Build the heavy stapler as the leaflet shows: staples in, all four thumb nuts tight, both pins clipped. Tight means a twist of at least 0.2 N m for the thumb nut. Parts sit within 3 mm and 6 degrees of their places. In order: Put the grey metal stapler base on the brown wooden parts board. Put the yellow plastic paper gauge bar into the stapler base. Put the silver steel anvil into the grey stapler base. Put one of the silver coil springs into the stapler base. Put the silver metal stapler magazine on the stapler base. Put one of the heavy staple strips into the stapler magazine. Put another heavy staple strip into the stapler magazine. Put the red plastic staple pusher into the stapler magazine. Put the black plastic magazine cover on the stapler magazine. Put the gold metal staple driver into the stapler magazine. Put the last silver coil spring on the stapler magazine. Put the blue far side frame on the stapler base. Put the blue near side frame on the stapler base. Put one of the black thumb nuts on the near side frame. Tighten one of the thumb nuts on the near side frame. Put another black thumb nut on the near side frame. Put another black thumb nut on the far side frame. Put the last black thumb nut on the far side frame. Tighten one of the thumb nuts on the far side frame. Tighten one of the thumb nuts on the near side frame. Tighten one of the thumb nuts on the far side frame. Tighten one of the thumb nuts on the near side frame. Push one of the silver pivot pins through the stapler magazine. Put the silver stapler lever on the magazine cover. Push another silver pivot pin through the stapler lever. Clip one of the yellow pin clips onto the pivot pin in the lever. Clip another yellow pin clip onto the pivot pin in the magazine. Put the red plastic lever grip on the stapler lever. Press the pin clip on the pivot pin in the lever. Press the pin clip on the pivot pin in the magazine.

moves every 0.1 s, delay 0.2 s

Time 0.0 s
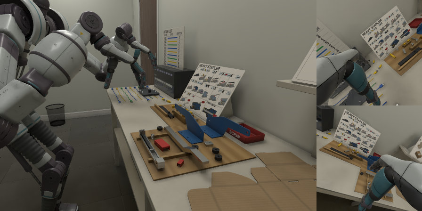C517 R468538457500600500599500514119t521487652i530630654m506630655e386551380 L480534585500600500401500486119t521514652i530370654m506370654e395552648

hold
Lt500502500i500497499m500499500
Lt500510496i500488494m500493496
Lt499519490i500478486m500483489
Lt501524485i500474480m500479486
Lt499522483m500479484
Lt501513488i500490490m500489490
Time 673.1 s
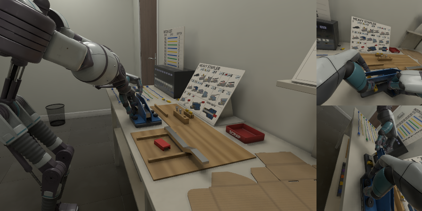C517 R470584500526597496520499598019t521531653i522586655m509553588e426491373 L470568537521571433405500470017t521468653i523416654m509445593e393517673

Rm500501504
hold
Rm500502503
hold
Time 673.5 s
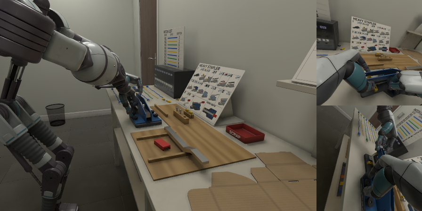C517 R470584500526597496520499598018t521531653i523586655m508553593e426491373 L470568537521571433405500470017t521468653i523416654m509445593e393517673

R501500501499498501500
R501500501499496501500e505492503
R501500501500492500500
R501500501500488500500m500501500
R501501500500485501500
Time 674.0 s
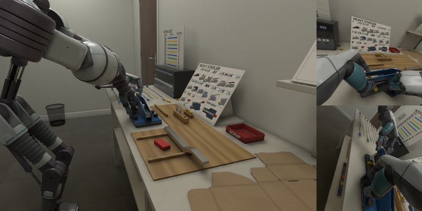C517 R470584500526597496517500599019t521531653i523586655m508554594e426490374 L470568537521571433405500470017t521468653i523416654m509445593e393517673

R501501499500483501500m500499499
R500502499500483501500m500499499
R500501499500483500500e510483508
R500501499500484500500
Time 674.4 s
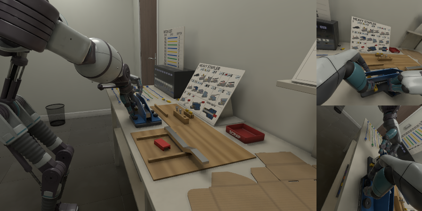C517 R470583500526597501497500600019t521531653i523585655m508555594e429484375 L470568537521571433405500470017t521468653i523416654m509445593e393517673

R502501499500484500500
R500501499500483501500
R501501499500483501500
R500501499500483501500
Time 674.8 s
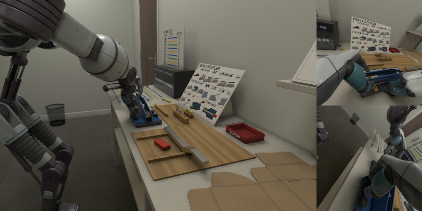C517 R470583500526596507474500597019t521531653i523585655m508554593e432479377 L470568537521571433405500470017t521468653i523416654m509445593e393516673

R501500499500484500500e507504506
R501501499500484500500
R501501499500483501500
R501501500500483501500
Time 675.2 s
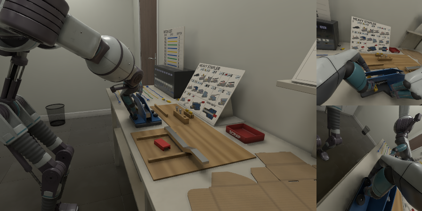C517 R470583500523596513452500588018t521531653i523585655m508554593e434481379 L470568537521571433405500470017t521468653i523416654m509445593e393517673

R501501500500485500500
R501501500499489500500
R501501500499492500500
Rt501500500
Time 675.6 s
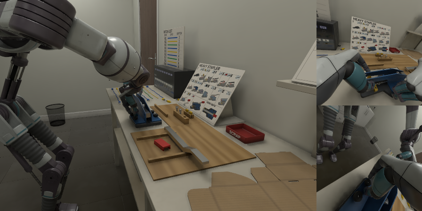C517 R470583500520596518434499575018t521531653i523585655m508554593e436484381 L470568537521571433405500470018t521468653i523416654m509445593e393517673

hold
hold
Rt500503500i500497500
Rt500505500i500495500
hold
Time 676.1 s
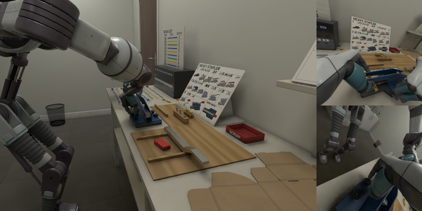C517 R470584500518597519428500570018t521531653i523585655m508554593e438484383 L470568537521571433405500470018t521468653i523416654m509445593e393517673

Rt501505500i501495500
Rt501505500i501495500
Rt501505500i501495500
Rt501505500i500501500
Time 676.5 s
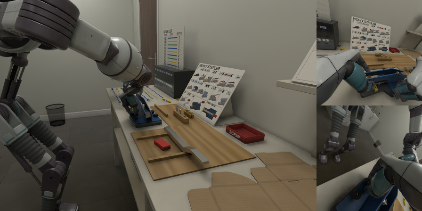C517 R470584500518597518429500570011t521535653i523580655m508554593e438484383 L470568537521571433405500470018t521468653i523416654m509445593e393517673

Rt501505499i501494499m500500499
Rt502519494i503481494m500500496
Rt504531488i506468487
Rt505536485i507464484m500500496
Rt505536485i507464484m500500496
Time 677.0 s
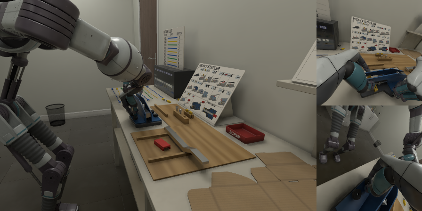C517 R470584500518597518429500570007t521539653i524577655m508554591e438484383 L470568537521571433405500470018t521468653i523416654m509445593e393517673

Rm500500496
Rt504531488i506469487m500500496
Rt503524492i504475491m500500496
Rt502517495i503482494m500500496
Rt503516495m500500496
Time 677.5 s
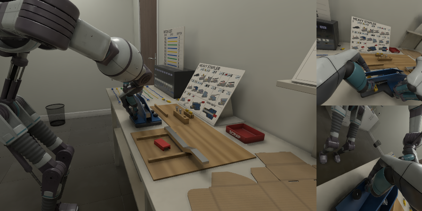C517 R470584500518597519429500570006t521539653i524577655m508555586e438485383 L470568537521571433405500470018t521468653i523416654m509445593e393517673

Rm500500496
hold
Ri503483494m500501498
hold
